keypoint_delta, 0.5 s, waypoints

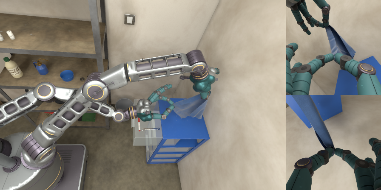R 493 713 586, 60 78 19, 20 -38 90, 0, tips 0 -13 233, 37 125 232, 0 14 236, -37 125 232. L 297 868 560, 96 -15 22, 27 60 -76, 0, tips 0 18 230, 37 -124 232, 0 -10 231, -37 -124 232. Camera 2049, 10 81 58, 99 -13 0

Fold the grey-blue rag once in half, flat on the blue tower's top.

R551553476516488503504495506t500516493i500500500m500476489r500500500 L518482471503521489506530495t500490496i500500500m500512495r500500500
